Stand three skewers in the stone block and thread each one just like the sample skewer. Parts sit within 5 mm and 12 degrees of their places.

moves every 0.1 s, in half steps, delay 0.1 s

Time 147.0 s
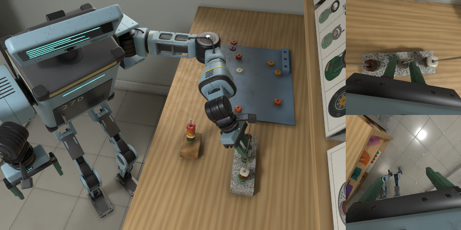C549 R396707363500600500422500438110e321645380 L558741409551582473454500411032e527694501

hold
hold
hold
L493496504
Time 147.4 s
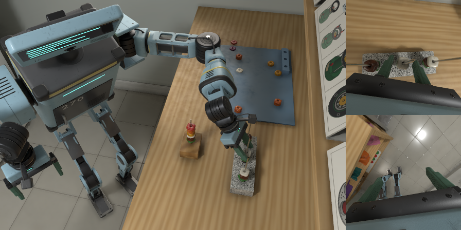C549 R396707363500600500422500438110e321645380 L558742409551582473454500411048e527694501

L481492512
L472486530e505484531
L468480552
L473478574500502500500
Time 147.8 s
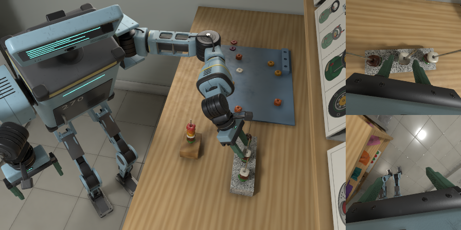C549 R396707363500600500422500438110e321644380 L553739413551582473454500411048e528692507

L478484594501504502500
L490488604501506502500
L502496606
L509502605500504500500
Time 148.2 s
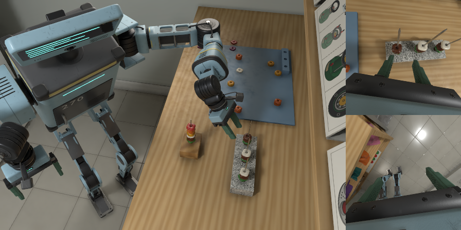C549 R396707363500600500422500438110e321644380 L550736431550582472451500413048e529692524

L511504606500506500500
L513504605
L516504606501504502500
L519504605503506501500
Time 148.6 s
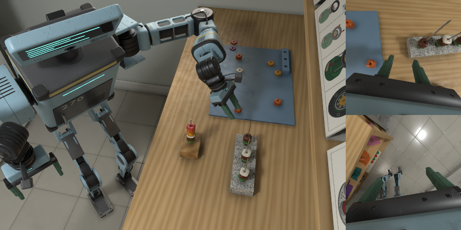C549 R396707363500600500422500438110e321644380 L553737457549582470448499415048e521695554

L521504604502506499500
L524504605500504500500
L526504604500504500500e437516579
L526504604500504500500e436518573
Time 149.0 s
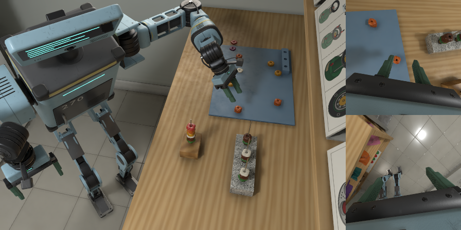C549 R396707363500600500422500438110e321645380 L558738480548582468445500417048e508697574

L525506602500504500500e433516568
L526506604500504500500e433512559
L527510605501504502500e435512549
L526512604500506500500e441512539
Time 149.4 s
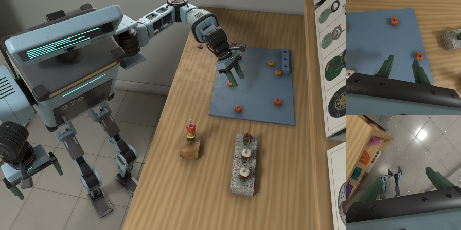C549 R396707363500600500422500438110e321644380 L563739503547582467442500419048e494700587

L526514599500506500500e445510533
L525518597500504500500e455510525
L523522598500504500500e460512523
L520528588500504500500e465510515
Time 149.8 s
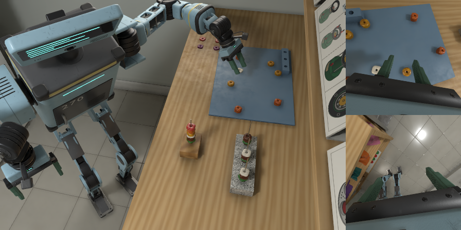C549 R396707363500600500422500438110e321645380 L568742522545582465439500421048e485702592

L517536577502504499500e476510510
L514536554
L508534529
L505522511500500500500
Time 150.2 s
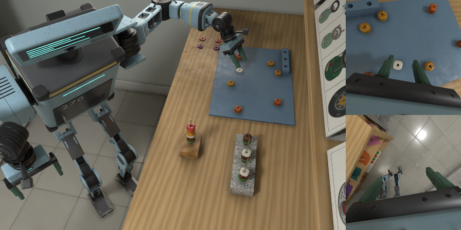C549 R396707363500600500422500438110e321645380 L572750539544582464437500423048e479705594

L502510504
hold
hold
L497520499
